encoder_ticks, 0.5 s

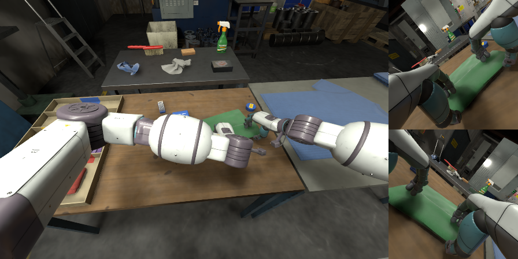R joints 52 78 -52 122 29 -33 47, 632 -339 841, 25 5 -97, 91 32 25, 48, tips 21 24 153, 30 92 154, 6 92 154. L joints 96 12 -102 115 18 -100 103, 584 -169 841, 23 4 -97, -97 1 -23, 46, tips 21 -25 153, 30 -91 155, 6 -92 155. Torso joints 455. Base. Head -6 50. Camera 205 -8 1407, 63 -6 -77, -10 -100 0
2640,2931,1461,3438,2374,1668,2586,48,21,24,153,30,92,154,6,92,154,3137,2181,892,3354,2250,907,3214,46,21,-25,153,30,-91,155,6,-92,155,455,0,0,2048,1983,2622

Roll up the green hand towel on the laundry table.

2650,2920,1452,3427,2405,1655,2557,50,21,23,153,30,94,154,6,94,154,3125,2182,892,3346,2247,917,3215,53,21,-22,153,30,-95,155,6,-95,155,455,0,0,2048,1983,2622
